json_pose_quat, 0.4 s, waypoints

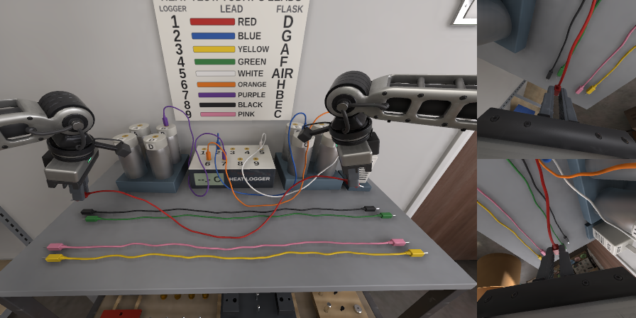R 453 -285 934, 6 -38 -92, 94 -28 17, 11. L 471 357 901, 7 36 -93, -97 -17 -14, 11. Base. Head -3 31. Camera 129 -4 1194, 85 -4 -52, -4 -100 0
{"right": {"position": [0.453, -0.285, 0.934], "rotation": [0.175, 0.795, 0.574, -0.091], "gripper": 0.011}, "left": {"position": [0.471, 0.357, 0.901], "rotation": [0.163, -0.761, 0.622, 0.087], "gripper": 0.011}, "base": [0.000, 0.000, 0.000], "head": [-0.044, 0.550]}

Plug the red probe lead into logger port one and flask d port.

{"right": {"position": [0.539, -0.156, 0.981], "rotation": [0.101, 0.879, 0.458, 0.085], "gripper": 0.000}, "left": {"position": [0.516, 0.317, 0.969], "rotation": [0.067, -0.835, 0.541, -0.079], "gripper": 0.000}, "head": [-0.042, 0.551]}
